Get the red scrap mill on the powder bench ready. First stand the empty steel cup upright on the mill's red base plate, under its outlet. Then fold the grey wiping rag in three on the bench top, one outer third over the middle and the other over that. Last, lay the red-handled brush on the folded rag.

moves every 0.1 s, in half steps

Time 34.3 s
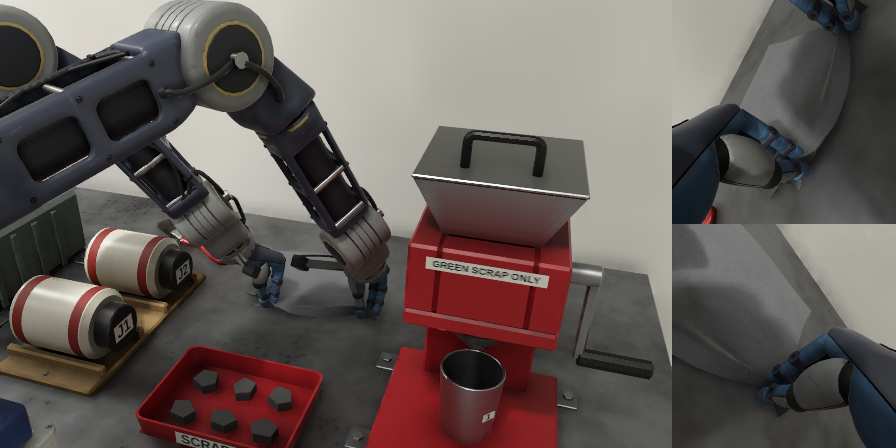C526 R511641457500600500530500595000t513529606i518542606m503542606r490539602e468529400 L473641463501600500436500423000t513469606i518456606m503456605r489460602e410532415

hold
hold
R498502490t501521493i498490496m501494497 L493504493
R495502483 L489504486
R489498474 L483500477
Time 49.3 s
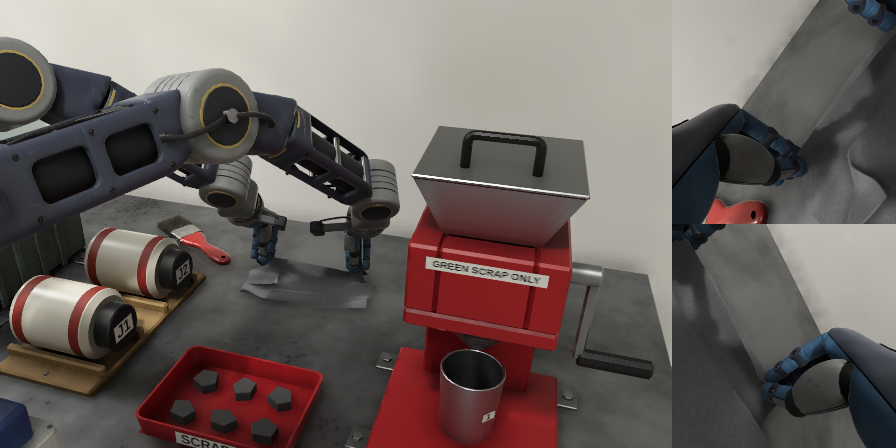C526 R508637485499600500491500600000t513533604i517544605m503543605r490538602e463550411 L470636490499600500469499405000t513467606i517456606m504464604r489462602e402546428

R505512526 L505520526
R503512516 L503512516
R500512508 L500506508
R498506502
hold
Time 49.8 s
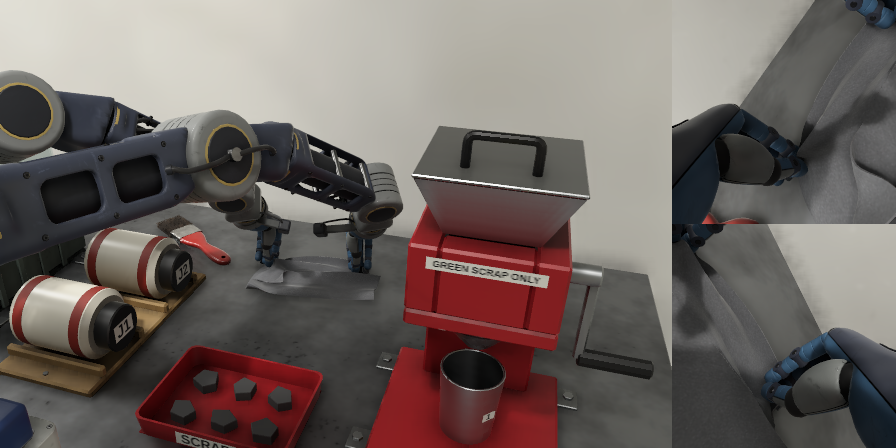C526 R509640489499600500491500600000t513534604i517544605m503543605r490538602e463560411 L471640495499600500468500405000t513466605i517456606m504464604r489462602e402555429

hold
hold
R498498498
hold
hold
hold
R498498498
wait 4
R499498496t500506498i500496498m500499499r499503501 Lt500490497i500506498m499495502r500495502
R501500494t500497500i500505500m500508500r499509501 Lt499511501i501487502m498476505r498480504
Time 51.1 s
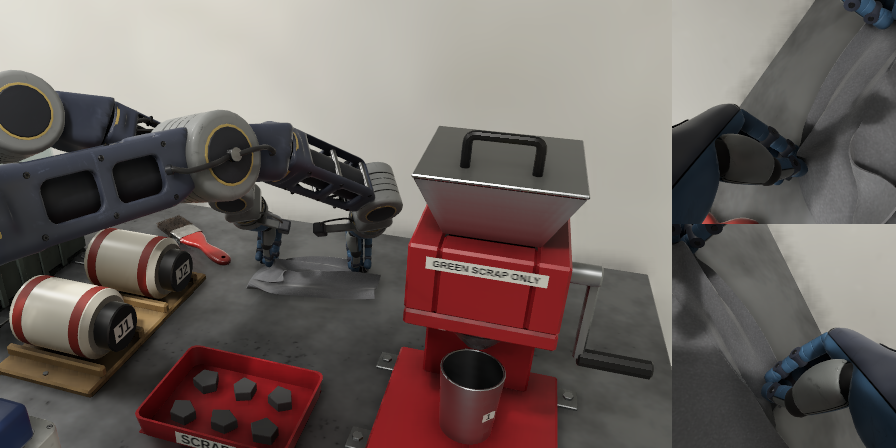C526 R509640489499600500491500600000t513534604i518544605m503543605r489540602e463560411 L471640495499600500468500405000t513466605i518455606m504462605r489459603e402554429

R501502496t499487501i500513500m500512500r499518502 Lt499529501i501468501m499459503r499465503
Rt499483501i500513500m500516501r500517500 Lt500536500i500466500m500460500r499462499
Rt499486501i500514500m500513501 Lt500529498i499472497m501469496r501474497
Rt500491500r501507499 L500500498m502480495r502488497
Rt500497500i500504500m501505500r501505499 Li500495498m501488496r502495498
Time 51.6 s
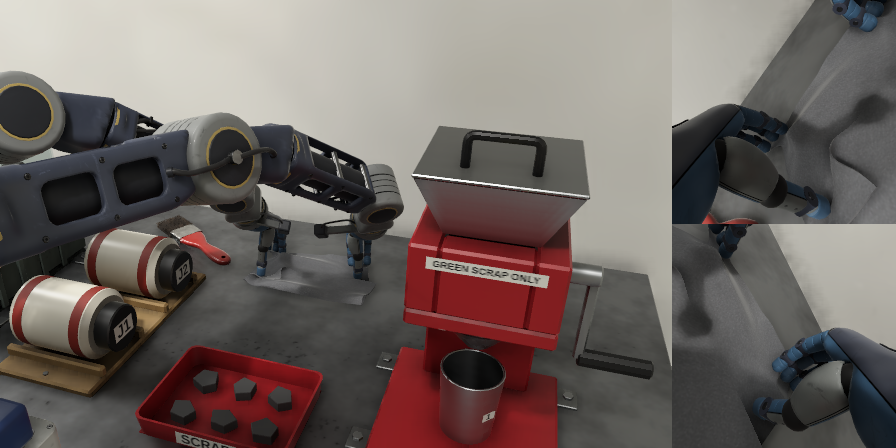C526 R510641489499600500491500600031t512518604i518561605m503561605r489559603e463561411 L471640495499600500468500405076t513503605i517417605m504413604r489419603e402555429

Rm501503500 Lm500499500
Lm499505502
Lm499506502
L498496498
hold
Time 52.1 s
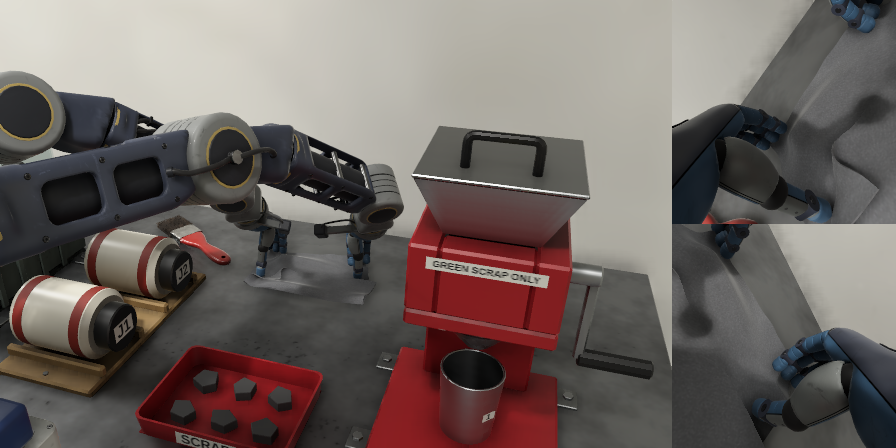C526 R510641489499600500491500600032t512517604i518562605m504562605r490562602e463561411 L471640495499600500468500405075t513504605i518417605m503416605r490417602e402555429

R497496496i500499501 L498496498
hold
R498492498m500499500 L498490498
R498490498 L498482498
R499480496i500500499 L496472503502502498500
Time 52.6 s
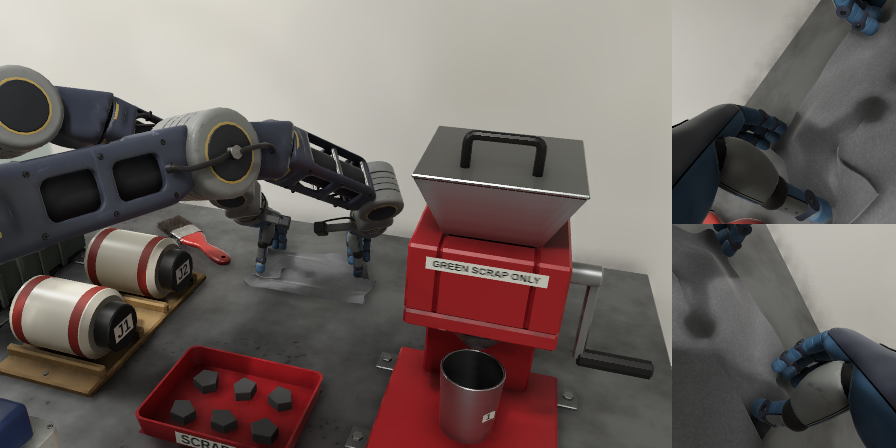C526 R510639489499600500491500600032t512517604i518561606m504562605r490562602e463559411 L471638495500600500468500405075t513504605i518417605m503416605r490417602e402553429

R499468496 L496464511504502497500
R504456491 L493454526509504494500
R513450481500502498500 L488454543517508491500
R523448471500504498500 L481456559522512490500
R530448464500506500500 L476462566524516487500
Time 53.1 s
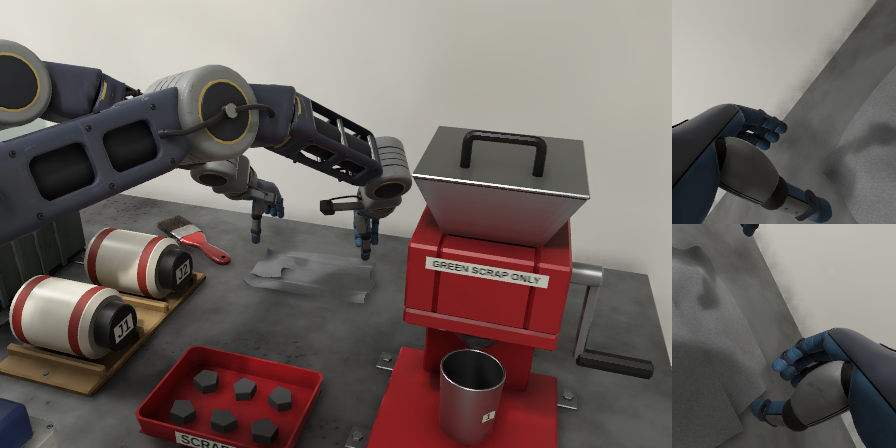C526 R514627485500600500493500600032t512517604i518561605m504562605r490562602e463548411 L468626507507599514462516409075t513504605i518417605m503416605r490417602e399546430

R535450459500506500500 L472466564522520488500
R536450456500506500500 L468472557519522490500e477496517
R535454459500506500500 L462478546511524494500e471496520
R530458464500506500500 L453488533506526499500e464494523
R523468471 L446496525500526502500e473494517
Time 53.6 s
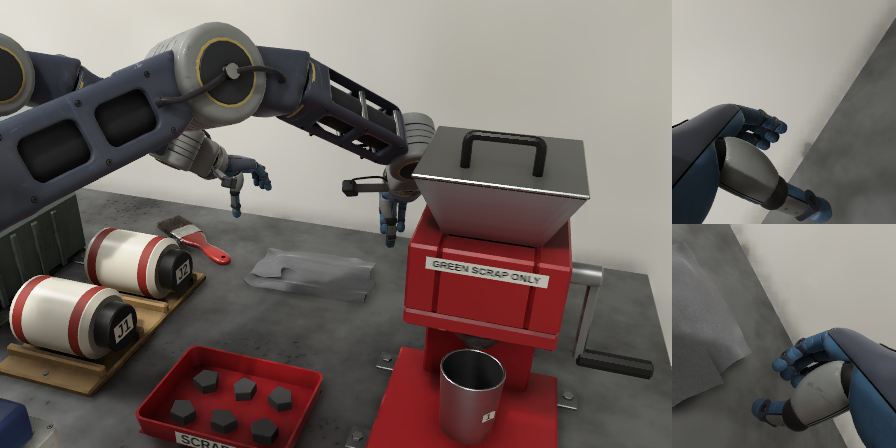C526 R523616475500600500499500600032t512517604i518561605m504562605r490562602e466537406 L458621520517596522444528422075t513504605i518417605m503416605r490417602e392543435

R515478481 L438506514493524507500
R506488489 L428510506488522512500
R501494494 L416514500485520515500
R499498496500502498500 L414514498483516518500
L420516495483510518500
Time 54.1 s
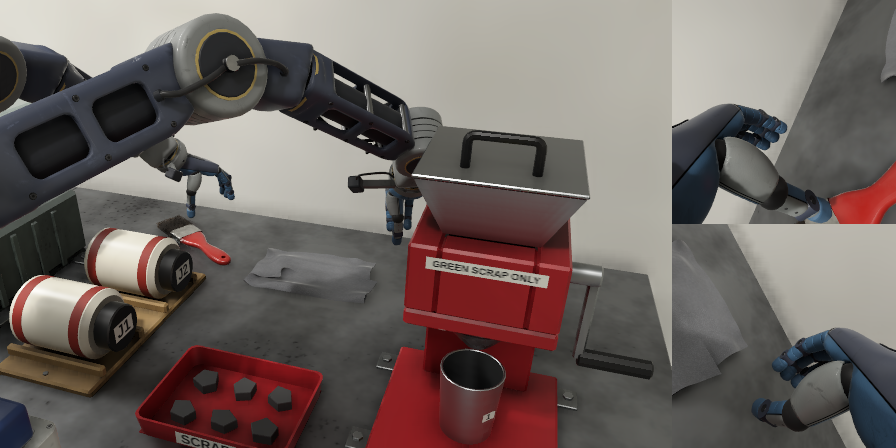C526 R525614473501600500499500600032t512517604i518561605m504562605r490562602e466534404 L438625521507600507428510431075t513504605i518417605m503416605r490417602e388541436

R498496498500500500500 L437514492485506515500
L456508494490504510500
L477502496495504507500
hold
L497498496500500500500
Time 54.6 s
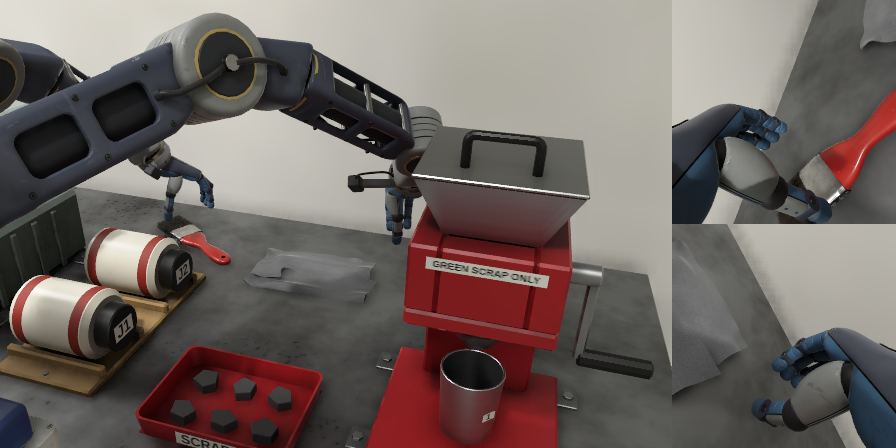C526 R524614473500600500499500600032t512517604i518561605m504562605r490562602e466534404 L429627520500600500425500433075t513504605i518417605m503416605r490417602e387541437

hold
hold
L500502498
L497508496
L495518495
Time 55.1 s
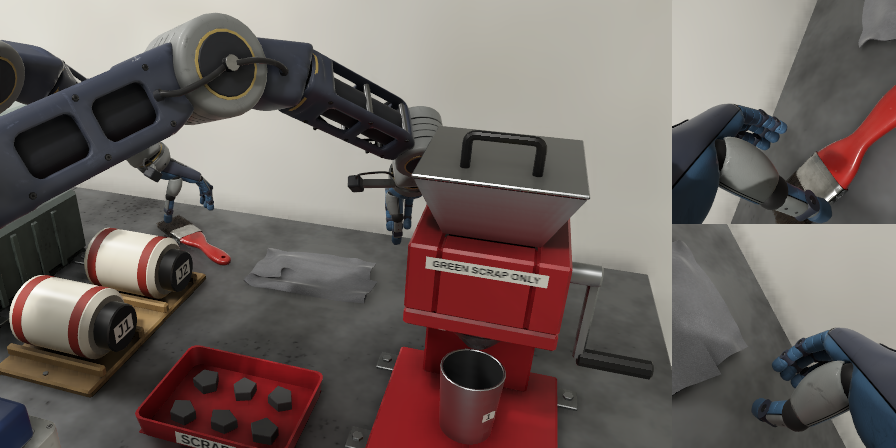C526 R524614473500600500499500600032t512517604i518561605m504562605r490562602e466534404 L429629520500600500426500433075t513504605i518417605m503416605r490417602e387541437

L493528493500498500500
L493536493
L493538495
L495532497
L495526497
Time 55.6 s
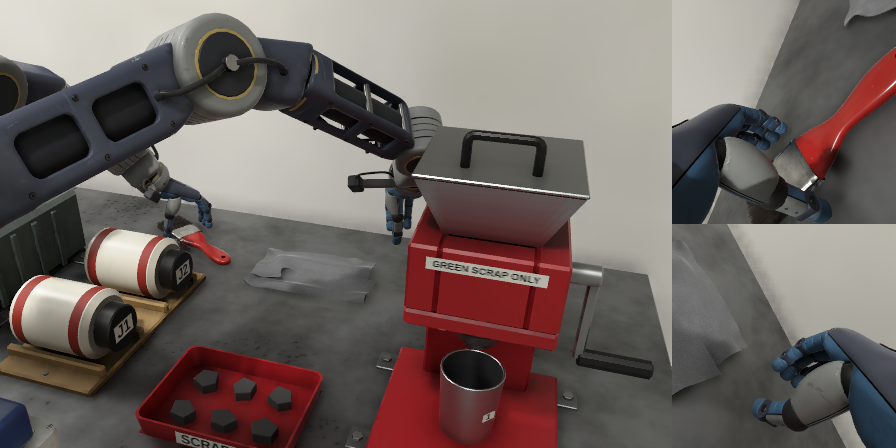C526 R524614473500600500499500600032t512517604i518561605m504562605r490562602e466534404 L428638519500600500426500433075t513504605i518417605m503416605r490417602e386547439

L498518498
L500510498
Le493506505
hold
hold
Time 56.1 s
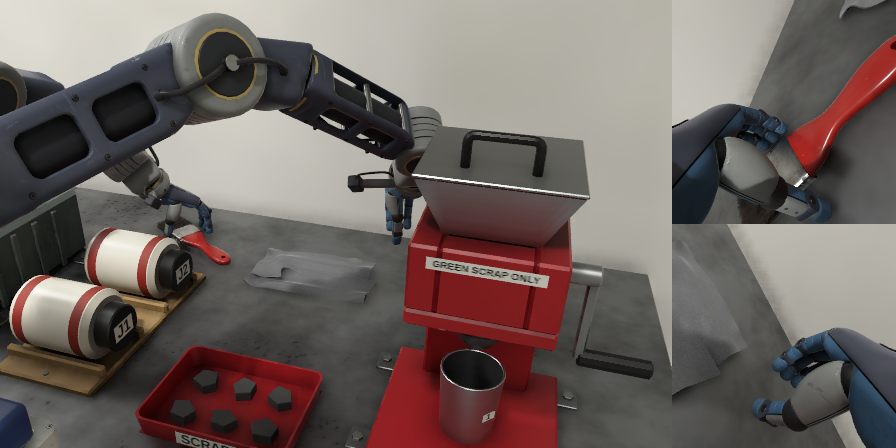C526 R524614473500600500499500600032t512517604i518561605m504562605r490562602e466534404 L428641519500600500426500433075t513504605i518417605m503416605r490417602e385549440

L498498498
Li500502501m500502501r500502500
Lt500496500i500507501m500506501r500505500
Li500506500m500505500r500505500
Lt500496500m500504500r500505500
Lt500496500i500503500m500504500r500505500
